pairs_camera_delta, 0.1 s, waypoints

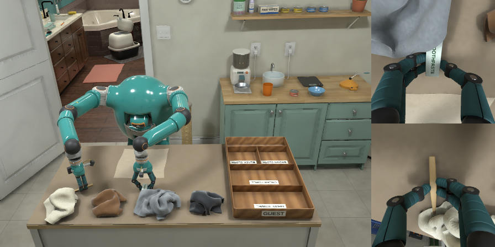R -509 311 1664, 3 87 48, 54 39 -74, 8, tips 0 -13 143, 12 13 145, -12 13 145. L -197 308 1637, 3 91 41, -100 2 4, 21, tips 0 19 145, 12 -19 146, -12 -19 146. Base. Camera 1878, -3 -87 -48

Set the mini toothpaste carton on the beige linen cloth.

R: position x=+0 y=+1 z=+0 rotation rx=+0.1 ry=+0.0 rz=+0.0 grip=-8 thumb thumb_x=+0 thumb_y=+10 thumb_z=-4 index index_x=+0 index_y=-8 index_z=-3 middle middle_x=+0 middle_y=-9 middle_z=-3 | L: position x=+0 y=+0 z=+0 rotation rx=-0.6 ry=+0.0 rz=+0.0 grip=-14 thumb thumb_x=+0 thumb_y=-13 thumb_z=-5 index index_x=+0 index_y=+12 index_z=-4 middle middle_x=+0 middle_y=+12 middle_z=-4 | base forward=+0 left=+0 turn_left=+0.0
